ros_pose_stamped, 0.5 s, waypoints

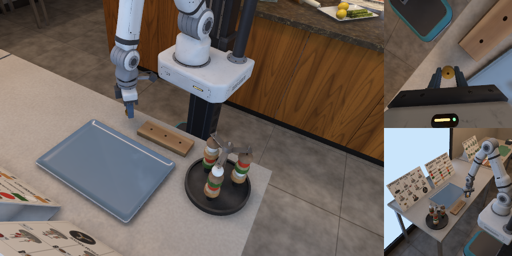R 416 -22 48, 0 0 -100, 59 81 0, 31. Base. Camera 931 534 708, -63 -35 -70, -57 82 10
pose: {position: {x: 0.4164, y: -0.0224, z: 0.0483}, orientation: {x: -0.308, y: -0.951, z: 0.001, w: 0.000}}
gripper: {position: 0.0315}
base: {forward: 0.0000, left: 0.0000, turn_left: 0.000}

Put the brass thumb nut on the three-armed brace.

pose: {position: {x: 0.4320, y: 0.1265, z: 0.1792}, orientation: {x: -0.089, y: -0.996, z: 0.002, w: 0.000}}
gripper: {position: 0.0267}
base: {forward: 0.0002, left: 0.0000, turn_left: 0.000}
